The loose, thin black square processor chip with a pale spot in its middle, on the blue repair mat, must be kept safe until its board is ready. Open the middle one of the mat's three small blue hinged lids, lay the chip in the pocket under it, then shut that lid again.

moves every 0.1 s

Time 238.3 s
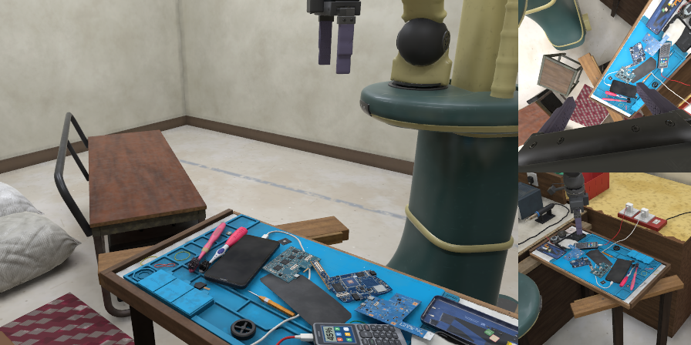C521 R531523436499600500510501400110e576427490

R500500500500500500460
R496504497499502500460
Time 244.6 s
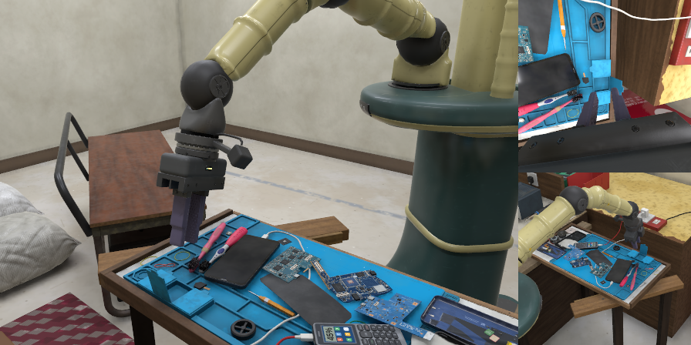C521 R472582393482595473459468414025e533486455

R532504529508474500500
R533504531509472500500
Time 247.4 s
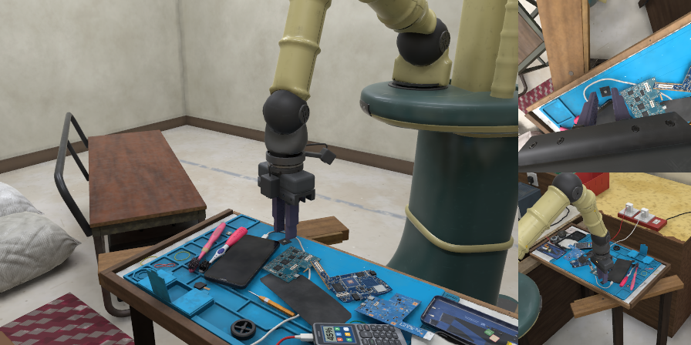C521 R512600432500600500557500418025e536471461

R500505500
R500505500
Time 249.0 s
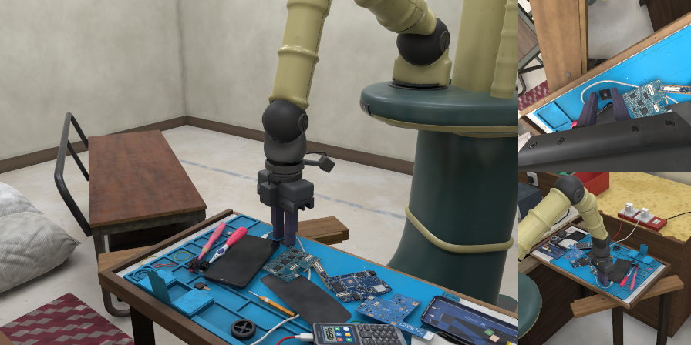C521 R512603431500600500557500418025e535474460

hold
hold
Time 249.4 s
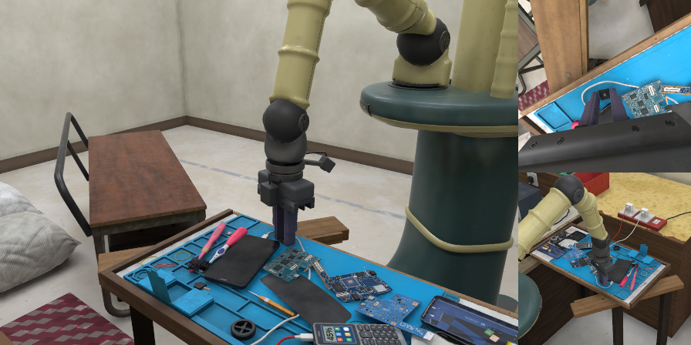C521 R512603432500600500557501418018e535474460

hold
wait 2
R500500500499500500495
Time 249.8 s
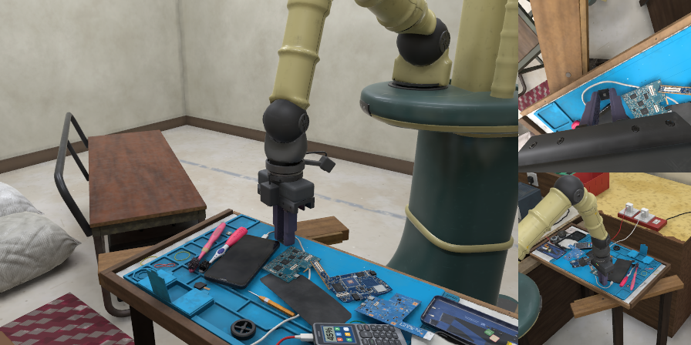C521 R512603432500600500557501418018e535474460

R500497500
R499485499
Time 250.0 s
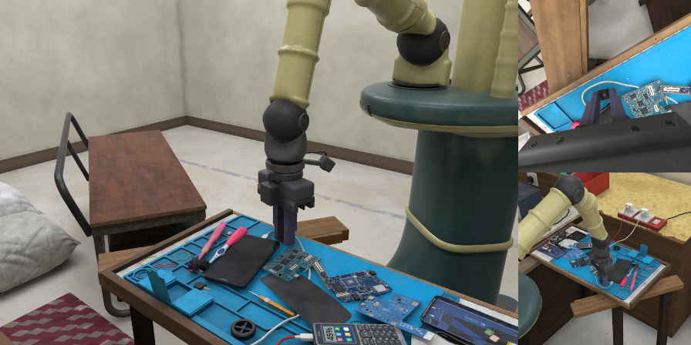C521 R512603432500600500557500418018e535474461

R497474497
R492471493
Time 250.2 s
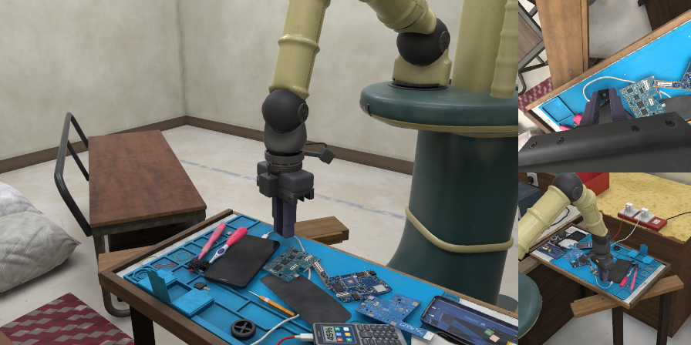C521 R512599431499600499557500418018e536470462

R487476488500502500500
R486485486498511499500
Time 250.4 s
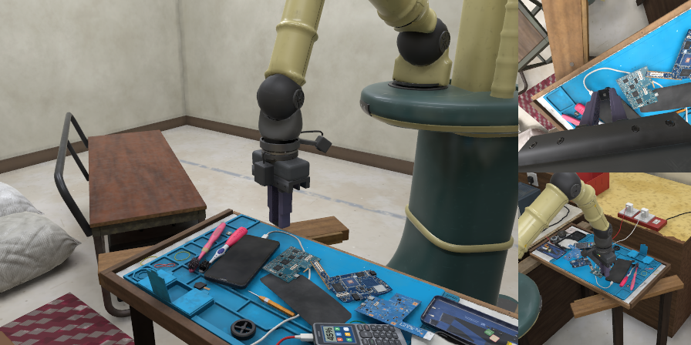C521 R509592429499600500556500417018e537467463

R484493484496521500500
R477497478494526500500
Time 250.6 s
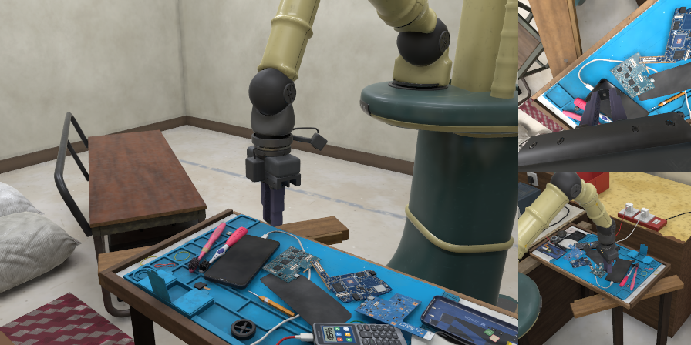C521 R505590425499600497542497409018e536468463

R470498472494527500500
R466498469494529500500
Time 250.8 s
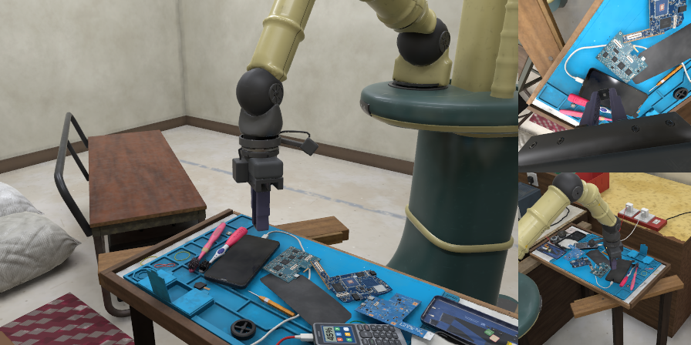C521 R499590419498600492523493403018e535471462

R464497467493531500500
R463497467493531501500
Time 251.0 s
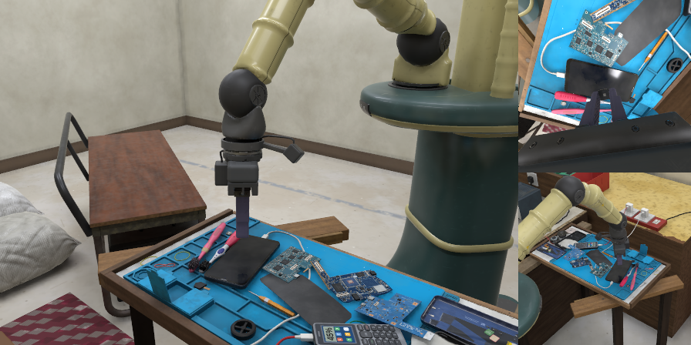C521 R491589412496599488499488401018e534476459

R463497467493531501500
R464497468493530501500
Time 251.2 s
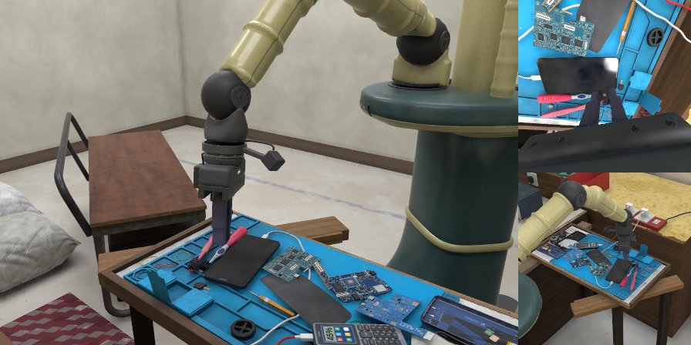C521 R483588405492598485476483404018e534482456

R467498471493528501500
R474498477494526500500
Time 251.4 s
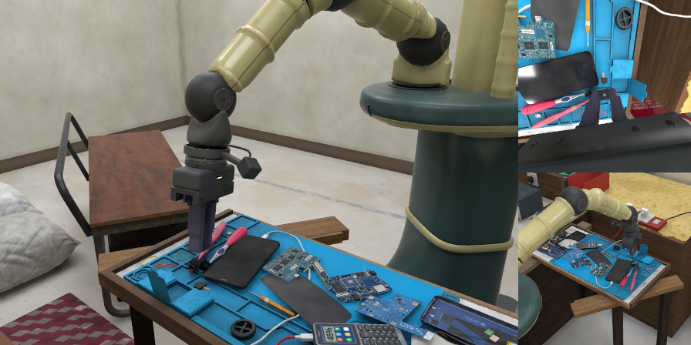C521 R475588398488598482456478413018e534489453

R480500483495522500500
R484507487497512501500
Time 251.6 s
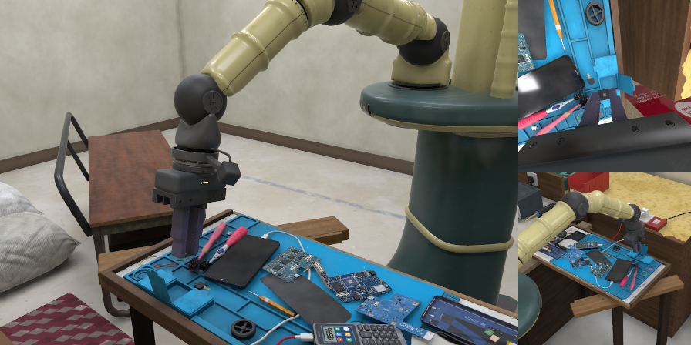C521 R471588394485597480442475423018e533495451

R487515489
R492519493
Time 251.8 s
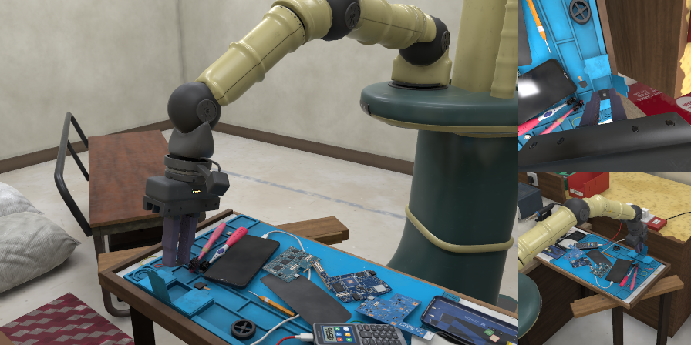C521 R468591392484597480440474425018e532502450

R496517497
R499510499
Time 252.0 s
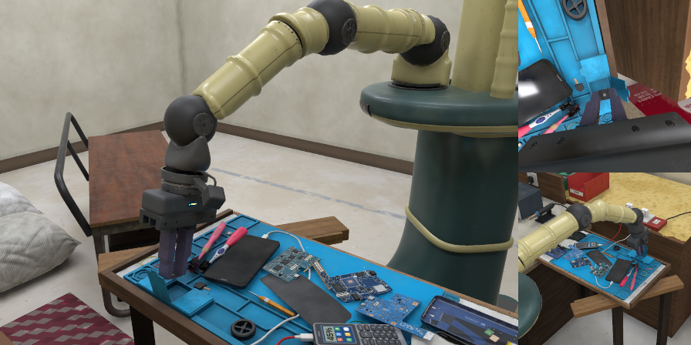C521 R467595391484597480440474424018e532507450

R500505499
hold
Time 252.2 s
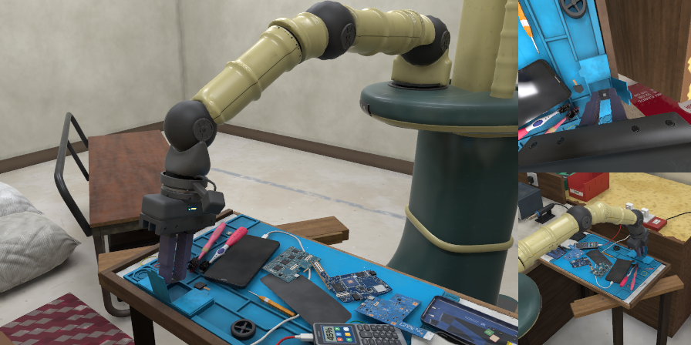C521 R467596391484597480440474424018e531508450

R500500500
hold
hold
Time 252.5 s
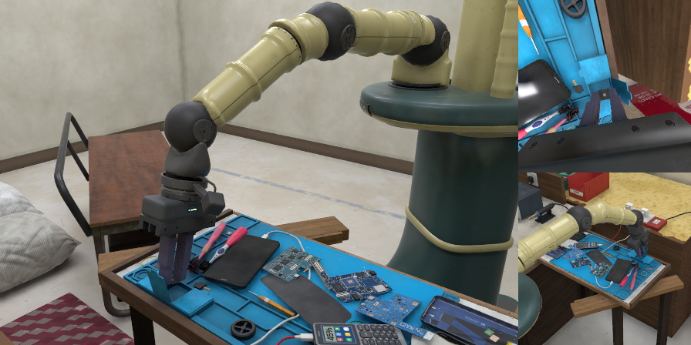C521 R467596391484597480440474424018e531508450

R500500500500501500500
R501502500
